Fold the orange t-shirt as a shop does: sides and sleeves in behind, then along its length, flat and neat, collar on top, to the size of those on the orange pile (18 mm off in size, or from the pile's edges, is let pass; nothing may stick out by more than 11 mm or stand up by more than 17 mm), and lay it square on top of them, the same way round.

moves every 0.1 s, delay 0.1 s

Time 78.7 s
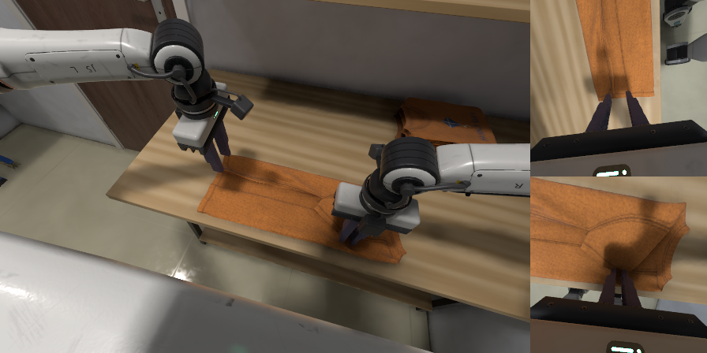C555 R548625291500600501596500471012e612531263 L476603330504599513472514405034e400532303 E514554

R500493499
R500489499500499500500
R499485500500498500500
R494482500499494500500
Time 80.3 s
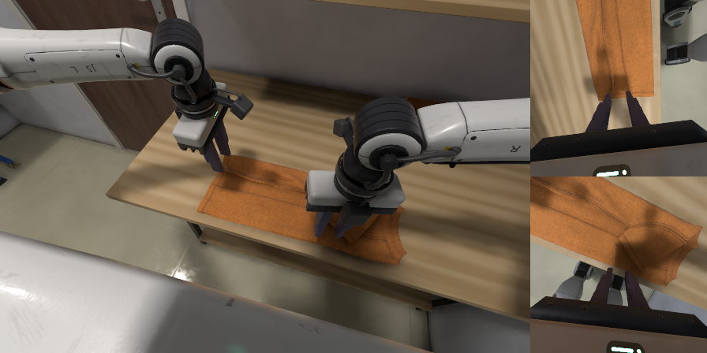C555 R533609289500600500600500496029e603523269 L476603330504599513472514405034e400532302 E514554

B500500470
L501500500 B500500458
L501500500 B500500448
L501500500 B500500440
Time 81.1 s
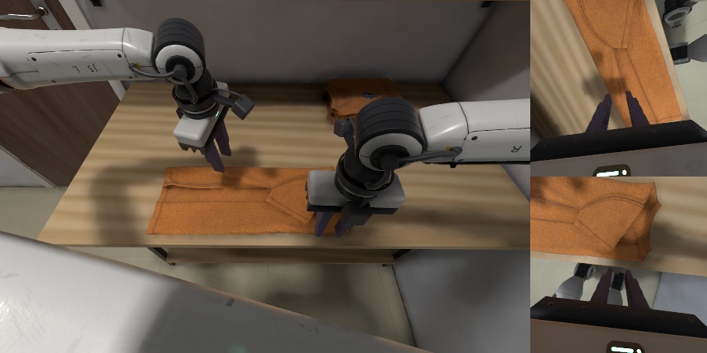C555 R533610289499600500600501496029e602523272 L476603330504599513472514405034e398532300 E514554

B500500425
B500500429
B500500434
B500500441
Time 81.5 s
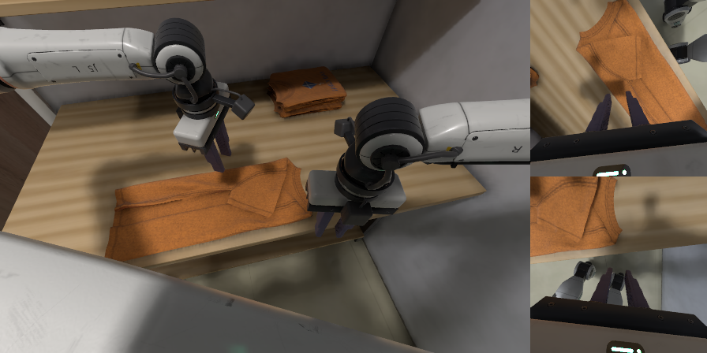C555 R533610289499600500600501496029e602523272 L476603330504599513472514405034e398532300 E514554

B500500450
B500500461
R499500500 B500500472
L499500500 B500500484
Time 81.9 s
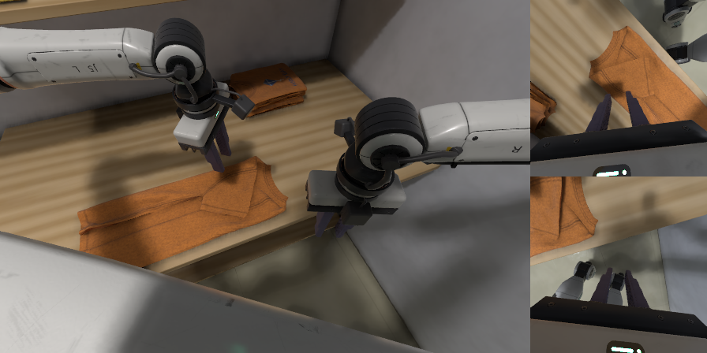C555 R533610289499600500600501496029e603523270 L476603330504599513472514405034e400532302 E514554

R499500500 B503500494
L499500500 B514500500
B529500501
B542500500
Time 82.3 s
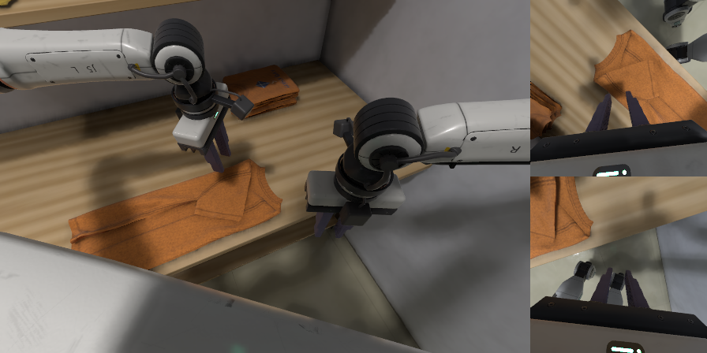C554 R533609289500600500600500496029e603524268 L476602330504599514472514405034e400533302 E514554

B545500500
B538500500
B523500500
hold
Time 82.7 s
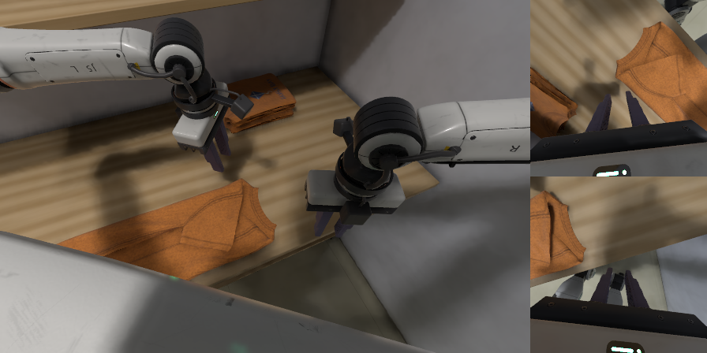C555 R533610288500600499600500496029e603523267 L476603329504599513472514405034e400532301 E514555

hold
hold
hold
hold
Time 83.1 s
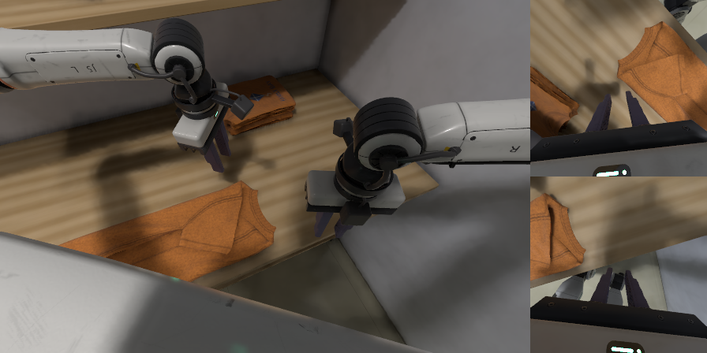C555 R533610289500600500600500496029e603523270 L476603330504599513472514405034e400532303 E514554

hold
hold
E500505
E500512
E500513
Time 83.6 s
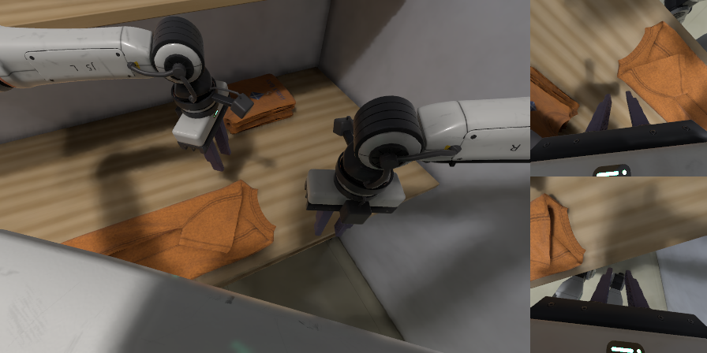C555 R533609289500600500600500496029e603523269 L476602330504599513472514405034e400532303 E514555

hold
hold
hold
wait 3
R499500500500500500505 L500500500500499500500
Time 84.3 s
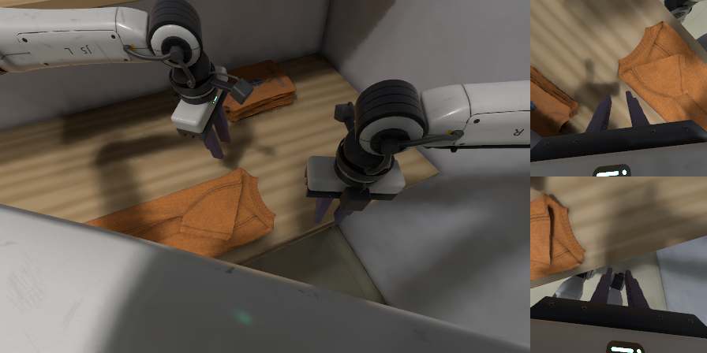C558 R533608290500600500600500496029e603522270 L476601330504599513472514405034e400531303 E514557

R496500500500499500500 L501501499499495500500
R493500500500497500500 L501503498499490500500
R491500500500497500500 L501503498499487500500
R491501499500497500500 L501503498498486499500
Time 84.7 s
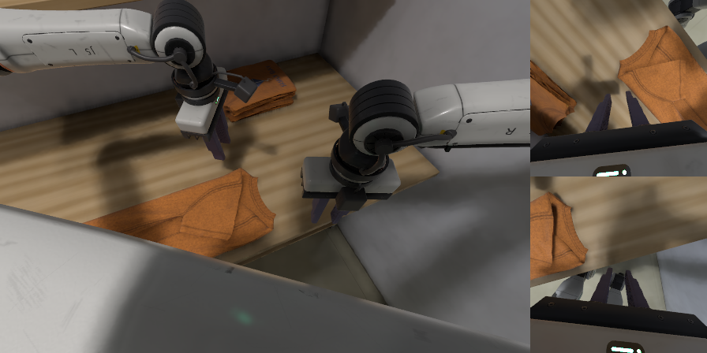C558 R531608289500600500600500499034e602522271 L476602330503599513482513402034e401532304 E514557

R491501499500497500500 L501503498498486499500
R490501500500497500500 L501504498498486500500
R490501500500496500500 L502503498498486500500
R491501500500496500500 L502503498498485499500
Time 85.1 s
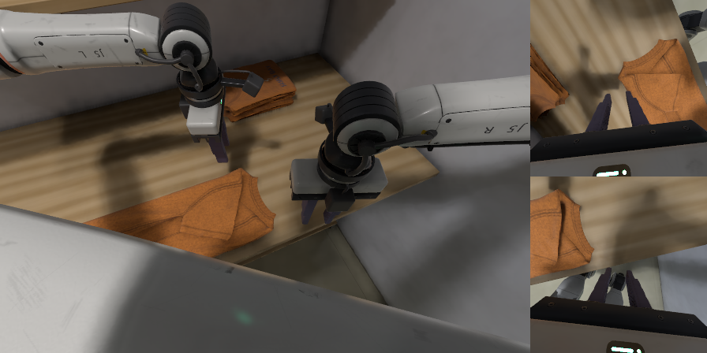C558 R527609289500600500600500503034e598523274 L477604329501600510504510401034e403533305 E514557

R490501500500496500500 L501504498499485499500
R490501500500496500500 L501504498499485500500
R490502499500496500500 L502504498498484500500
R491502499500497500500 L502504498498484499500
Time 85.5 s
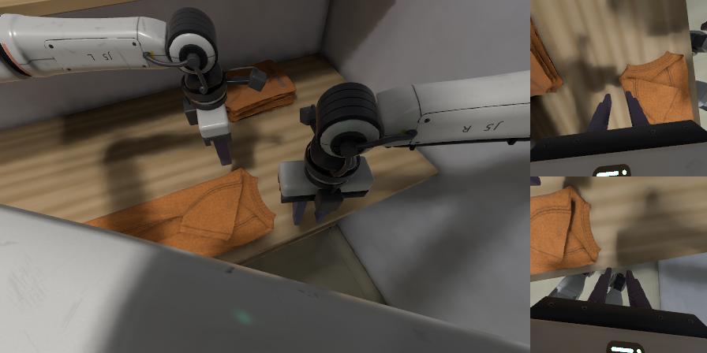C558 R522609289500600500600500509034e594523276 L478605328500600508527508404034e404534306 E514557

R491502500500496500500 L502505498498484499500
R490502500500496501500 L502505498498484499500
R490502500500496501500 L502505498498483500500
R491502500501496500500 L502504498498483500500
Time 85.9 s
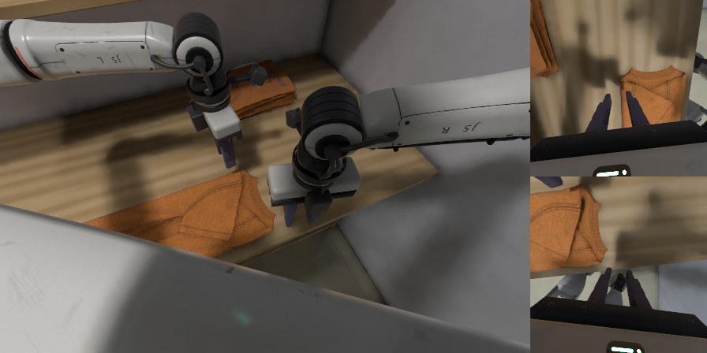C558 R518610289500600499599501515034e591524278 L479607327500600504550504413034e406535306 E514557

R491502500501496500500 L502504498498484499500e502499501
R491502500500496500500 L502505498498483499500
R492502500500496500500 L502505498498483499500
R492503500500496500500 L502505498498483499500
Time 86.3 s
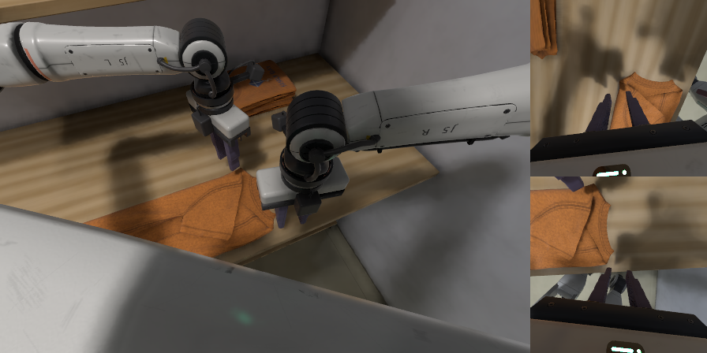C558 R514611289500600500598500521034e587525279 L479610326499600501571501429034e407536307 E514557

R491503500500497500500 L502505499499483500500
R492503500500497500500 L503505499500483500500
R492503500500497500500 L502505498500483500500
R493503499500497500500 L502505498500483500500
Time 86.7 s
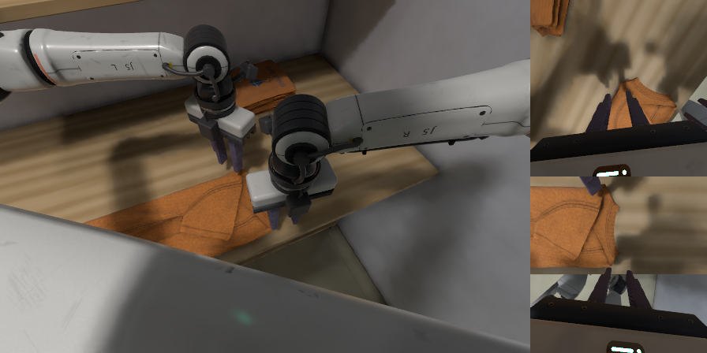C558 R511613289500600500596500526034e583526281 L480612326500600500587500450034e408537307 E514557

R493504499 L503505499500483500500
R493504500500498500500 L503505500500483500500
R493505501500497500500 L502506500500484500500
R493505500500497500500 L502506499500484500500
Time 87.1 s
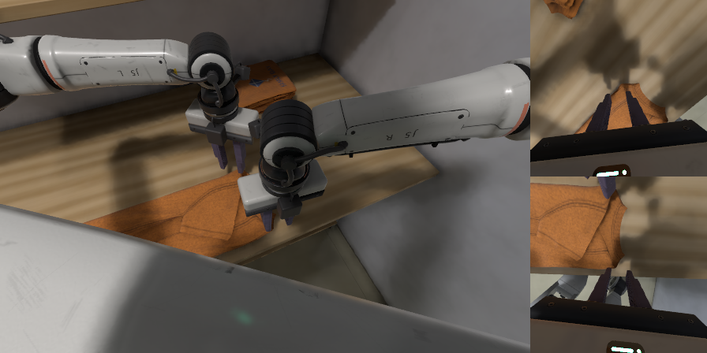C558 R507614289500600500595500530034e580527282 L481614325500600500597500474034e409539308 E514557

R493505500500497500500 L502505499500484500500
R494505500 L502505500501484500500
R494505500500498501500 L502506500500484500500
R494505500500497501500 L502506499500485500500
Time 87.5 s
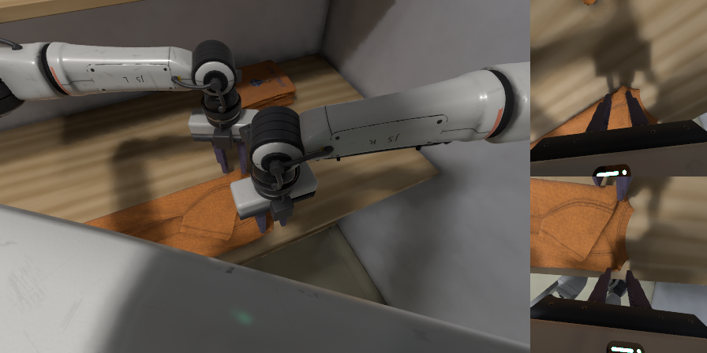C558 R504617289500600500594500533034e577529283 L482616325500600500600500499034e409541308 E514557

R495505500500497500500 L502505500500485500500
R495505500500498500500 L502505500500486500500
R495505500500498500500 L502505500500486500500e502500501
R495505500500498500500 L503505499500486500500
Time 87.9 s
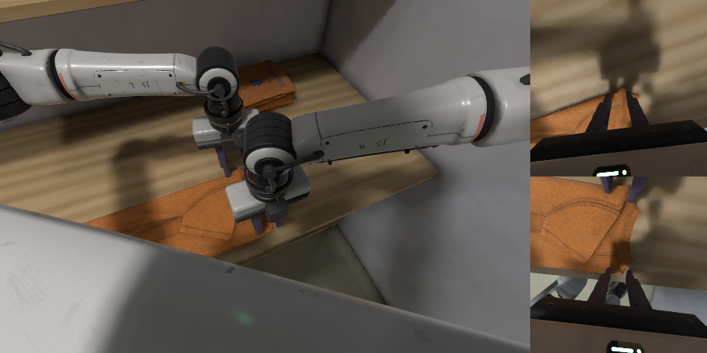C558 R502619289500600500593500537034e575530283 L483619325500600500598500521034e410543308 E514557

R496505500500498500500 L503504499500487500500
R496505500501498500500 L502504500500488500500
L501503500500493500500
L500501500
